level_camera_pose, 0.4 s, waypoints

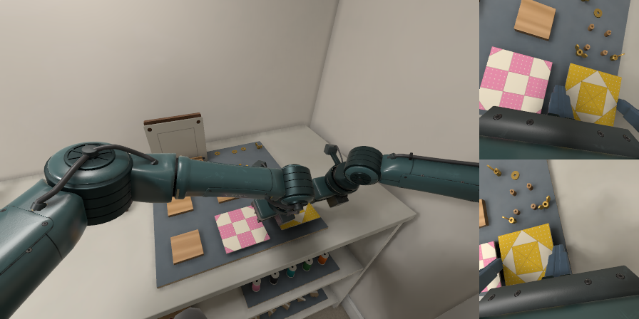R 202 452 400, -19 90 38, 94 6 33, 0. L 78 454 355, -9 90 42, 93 -7 35, 0. Base. Head -12 38. Camera 497, 0 61 79, 100 0 0
R551613350481590538594506533000 L520614339491590542593493535000 B500500500 E500500

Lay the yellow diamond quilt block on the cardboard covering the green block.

R545611351479590537594508533000 L517612341493590542594492533000
